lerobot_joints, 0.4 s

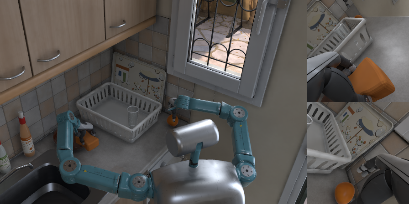R joints 127 17 -96 86 -115 76 -106, 653 -42 1043, 21 -1 -98, 98 -1 21, 94, tips 15 -7 124, 22 102 126, 4 101 125. L joints 119 73 -87 75 118 -82 -47, 542 446 993, 0 -1 -100, -62 79 0, 41, tips 15 -18 125, 21 -74 126, 4 -74 126. Torso joints 180. Camera -846 409 2208, 80 -18 -57, -19 -98 4
{"right_j1.pos": 127.5, "right_j2.pos": 17.3, "right_j3.pos": -96.0, "right_j4.pos": 86.3, "right_j5.pos": -114.7, "right_j6.pos": 76.1, "right_j7.pos": -106.2, "right_grip.pos": 98, "right_thumb_x.pos": 15.0, "right_thumb_y.pos": -7.3, "right_thumb_z.pos": 124.5, "right_index_x.pos": 21.6, "right_index_y.pos": 101.5, "right_index_z.pos": 125.5, "right_middle_x.pos": 4.3, "right_middle_y.pos": 101.1, "right_middle_z.pos": 125.3, "left_j1.pos": 118.5, "left_j2.pos": 72.7, "left_j3.pos": -87.1, "left_j4.pos": 74.8, "left_j5.pos": 117.7, "left_j6.pos": -81.9, "left_j7.pos": -47.3, "left_grip.pos": 43, "left_thumb_x.pos": 15.1, "left_thumb_y.pos": -17.6, "left_thumb_z.pos": 124.8, "left_index_x.pos": 21.2, "left_index_y.pos": -74.2, "left_index_z.pos": 125.7, "left_middle_x.pos": 4.4, "left_middle_y.pos": -73.7, "left_middle_z.pos": 125.7, "t1.pos": 180.1}

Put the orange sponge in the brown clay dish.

{"right_j1.pos": 127.2, "right_j2.pos": 17.3, "right_j3.pos": -96.2, "right_j4.pos": 86.4, "right_j5.pos": -114.9, "right_j6.pos": 75.9, "right_j7.pos": -106.0, "right_grip.pos": 97, "right_thumb_x.pos": 15.1, "right_thumb_y.pos": -7.3, "right_thumb_z.pos": 124.5, "right_index_x.pos": 21.5, "right_index_y.pos": 101.5, "right_index_z.pos": 125.5, "right_middle_x.pos": 4.6, "right_middle_y.pos": 100.8, "right_middle_z.pos": 125.3, "left_j1.pos": 119.1, "left_j2.pos": 62.8, "left_j3.pos": -90.3, "left_j4.pos": 57.6, "left_j5.pos": 109.1, "left_j6.pos": -73.3, "left_j7.pos": -33.8, "left_grip.pos": 27, "left_thumb_x.pos": 15.3, "left_thumb_y.pos": -20.7, "left_thumb_z.pos": 124.3, "left_index_x.pos": 21.2, "left_index_y.pos": -72.8, "left_index_z.pos": 125.5, "left_middle_x.pos": 4.4, "left_middle_y.pos": -71.5, "left_middle_z.pos": 124.9, "t1.pos": 182.1}
